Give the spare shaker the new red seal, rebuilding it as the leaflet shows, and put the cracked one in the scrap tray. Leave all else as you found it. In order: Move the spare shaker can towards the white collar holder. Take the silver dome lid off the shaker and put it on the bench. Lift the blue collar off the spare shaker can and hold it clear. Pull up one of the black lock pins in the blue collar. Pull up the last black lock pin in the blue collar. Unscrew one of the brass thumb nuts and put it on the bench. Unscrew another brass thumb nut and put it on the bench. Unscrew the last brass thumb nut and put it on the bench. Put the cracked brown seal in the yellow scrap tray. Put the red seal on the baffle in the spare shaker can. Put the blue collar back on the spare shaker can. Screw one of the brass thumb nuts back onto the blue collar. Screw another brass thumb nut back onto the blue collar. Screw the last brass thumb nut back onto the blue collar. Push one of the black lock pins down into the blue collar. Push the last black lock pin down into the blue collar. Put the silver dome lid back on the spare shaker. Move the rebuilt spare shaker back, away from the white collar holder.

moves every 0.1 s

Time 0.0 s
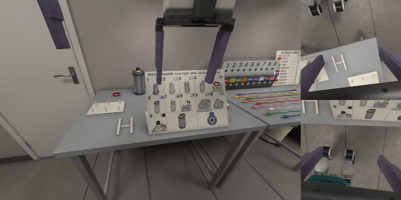C529 R528522319500600500600500505128e584489282 L447500304500600500400500495128e427469241

hold
R500498500 L500498500
R500493500e500493500 L500493500e500493500
R500487500e501486500 L500487500e499486499
R500482500e501481500 L500482500e499481499
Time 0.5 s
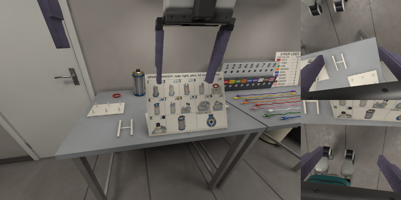C529 R528522319500600500600500505128e584490282 L447500304500600500400500495128e427470241

R500477500e499479500 L500477500e501480501
R500474500e497478499 L500474500e506478501
R500477500e498479499 L500477500e504479500
R500480500e500480500 L500480500e500480500
R500481500e500480500 L500481500e499480500
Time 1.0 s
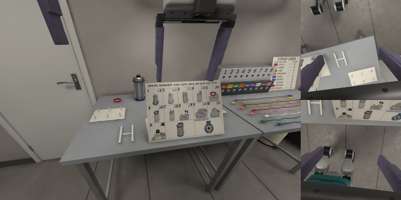C529 R528520319500600500600500505128e583489282 L447498304500600500400500495128e428470241

R500480500e500480500 L500481500e500480500
R500480500e500480500 L500480500e501480499
R500480500e500480500 L500480500e500480500
R500480500e500480500 L500479500e502479499
R500481500e501480500 L500481500e499480500
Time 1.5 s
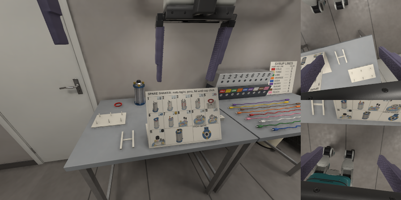C529 R528520319500600500600500505128e583489281 L447498304500600500400500495128e429469241

R500481500e500480500 L500480500e499480500
R500480500e500480500 L500480500e500480500
R500480500e500480500 L500481500e498481501
R500484500e502482501 L500485500e495482500
R500491500e503487501 L500491500e495485498
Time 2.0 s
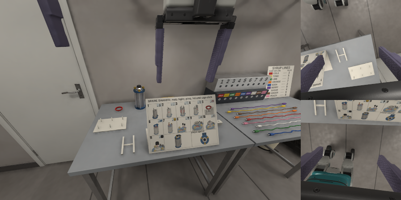C529 R528521319500600500600500505128e583489282 L447500304500600500400500495128e427470241

hold
R500500500 L500499500
hold
hold
hold
B500500504
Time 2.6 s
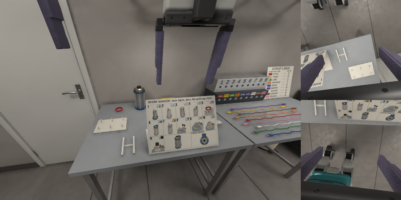C529 R528522319500600500600500505128e584489282 L447500304500600500400500495128e427469241

B501500514
B503500527
L498500500 B505500539
R498500501 B506500550
B506500559
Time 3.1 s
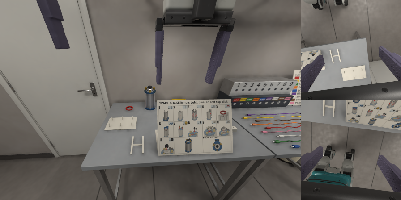C529 R528522319500600500600500505128e583489282 L447500304500600500400500495128e426469241

B507501565
B507501570
L499500500 B508501573
B508500574
B507500573
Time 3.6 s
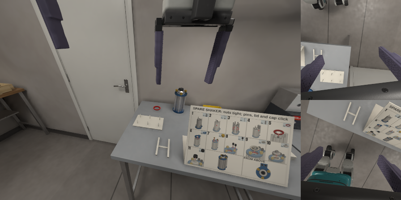C529 R528522319500600500600500505128e583489282 L447500304500600500400500495128e426469241

B507500569
B507501562
B506501554
B504500544
B503500533
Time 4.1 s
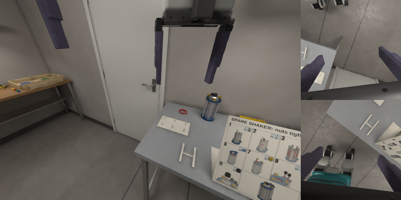C529 R528522319500600500600500505128e584489282 L447500304501600500400501495128e427469241

L502499499 B502500522
R501500500 B502500510
R501500500 L501500501 B508500501
B521500499
B535500500
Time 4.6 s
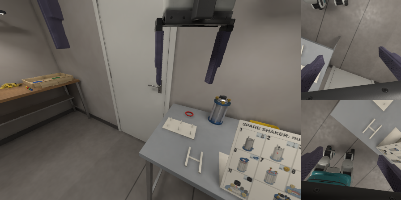C529 R528521319500600501600500505128e583489283 L447500304500600501400500495128e426469242

R500502505 B547500500
B554500500
B555500501
B551500501
B542500500
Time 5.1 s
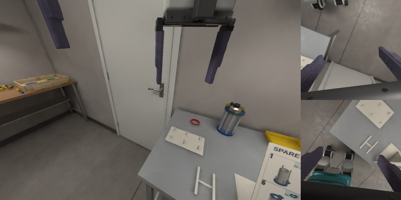C529 R529522319500600500600500505128e584489281 L447500304500600500400500495128e427469241

B529500500
B514500500
B503500497
B499500489
B500500479
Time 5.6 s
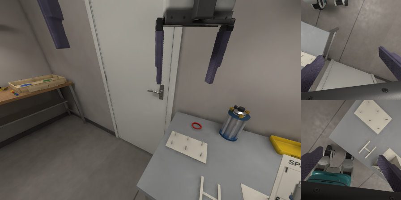C529 R528522319500600500600500505128e584489282 L447500304500600500400500495128e427469242

L501501502 B502500469
B503500460
R501500500 L501500500 B504500451
B505500444
B505500438
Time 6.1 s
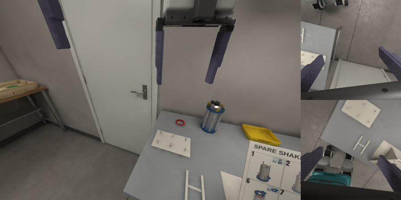C529 R529522319500600500600500505128e584489282 L447500304500600500400500495128e427469241

R501500500 L501500501 B505499432
B506499427
B506500425
B506500423
B506500422
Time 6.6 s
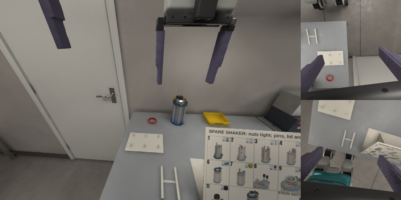C529 R529522319500600500600500505128e584489282 L448500304500600500400500495128e427469241

L500500500 B506500423
R501500500 B505499425
B505499428
B505500432
B505500438
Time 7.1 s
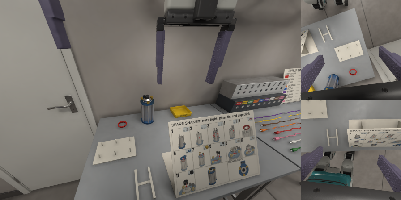C529 R529522319500600500600500505128e584489282 L448500304500600500400500495128e427469241

B504500445
R499500500 B503500452
B503500460
L499500499 B503500470
B502500480
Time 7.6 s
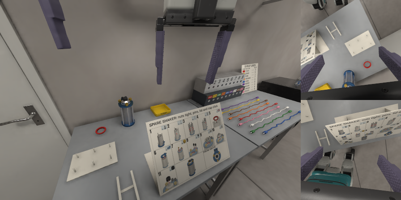C529 R529522319500600500600500505128e584489282 L448500304500600500400500495128e427469241

B501500489
R499500500 L499500499
hold
hold
hold
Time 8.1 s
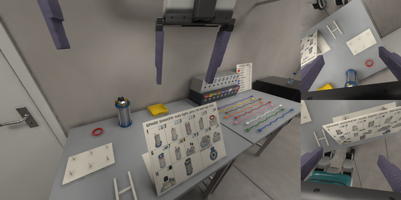C529 R528522319500600500600500505128e584489282 L447500304500600500400500495128e427469241

hold
L505506507501500498500e496503506
L511514516501499496500e490507513
L519524529502499493500e483513524
L526532538504498490500e478520532
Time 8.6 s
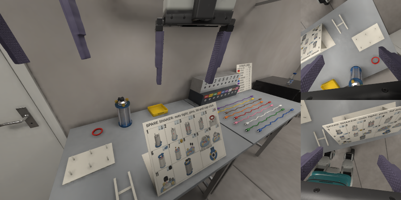C529 R528522319500600500600500505128e584489282 L454508313508600503401508494128e422472247

L533537542504497487500e477527536
L537539542504496485500e480530537
L541538541504495483500e485527530
L544537539503493481500e490523524
L548536536502491479500e491522521
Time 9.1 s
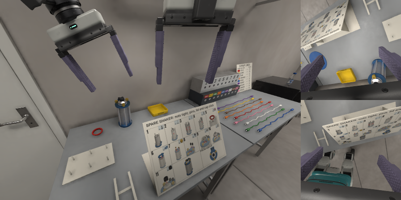C529 R528522319500600500600500505128e584489282 L476529336537592511409538485128e414486265

L550535535501490476500e491524519
L551532535500487473500
L551528534499484471500
L547522532497481469500
L541517531495480468500
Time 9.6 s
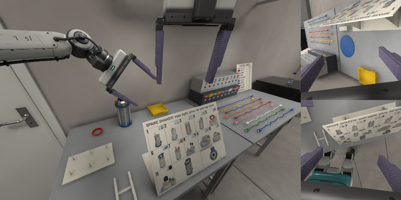C529 R528522319500600500600500505128e584489282 L503544354574563525448576461128e409501276

L531511531493479468500e488532512
L520507530492477469500
L509505529491476470500
L499504528491477470500
L488505527490476470500
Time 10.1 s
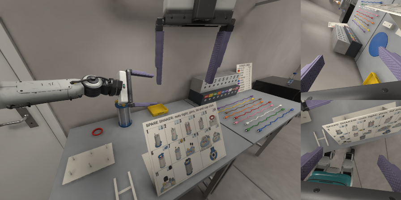C529 R528522319500600500600500505128e584489282 L509548370582522554518578440128e402521281

L478507526490475471500
L469508524490475472500
L460511521490475473500e486558491
L451516518490474474500
L444520514490473475500
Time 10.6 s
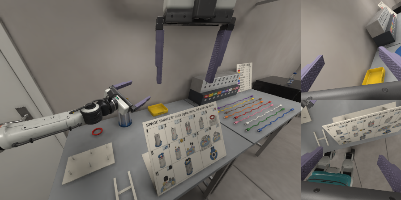C529 R529521319500600500600500505128e584489281 L487554382551500586579540453128e394549278

L441521508492474476500
L442522503493475478500
L447521499494478482500
L456519496496482486500
L469514496497487490500
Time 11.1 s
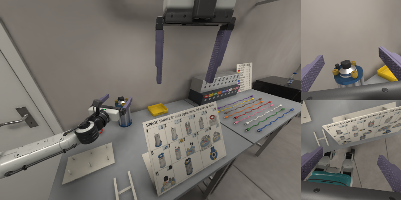C529 R528521319500600500600500505128e584489282 L459566381512500599599504488128e391565269

L481509497498492494500
L491503499500496497500
L498501500
hold
hold
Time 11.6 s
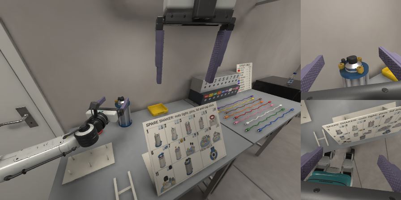C529 R529521319500600500600500505128e583489282 L455567381507500600600500493128e391567268

L501503504500499501500
L502507509
L503512516499497500500
L503517521499495500500
L503521523500494500500
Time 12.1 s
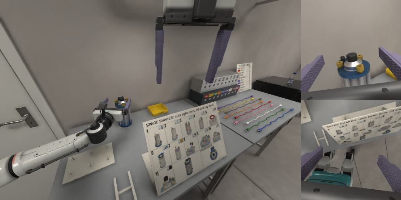C529 R528521319500600500600500505128e583489282 L456574389501501600600500499128e397570273

L502524522500492500500
L500527521500490500500
L500528520500489500500
L500527520500488500500
L498525520500487500500
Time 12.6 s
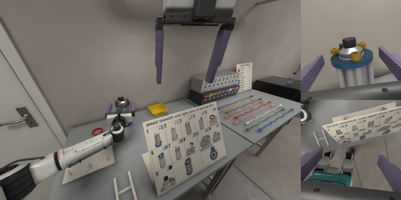C529 R528521319500600500600500505128e583489282 L456588401480500598598500520128e415579281

L496520518500487500500
L495514517500488500494
L494509515500489500500
L494506512500491500486
L496503507499494500500
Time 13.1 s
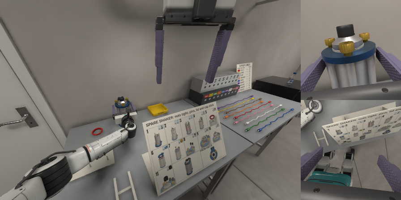C529 R528521319500600500600500505128e583489281 L453595409461500592592501539114e435580287

L498501503
L499500501500499500500
hold
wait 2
L500500500500500500460
hold
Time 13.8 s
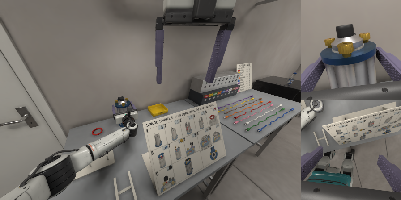C529 R528521319500600500600500505128e584489282 L453595410459500591591501541114e438579288

hold
hold
hold
hold
hold
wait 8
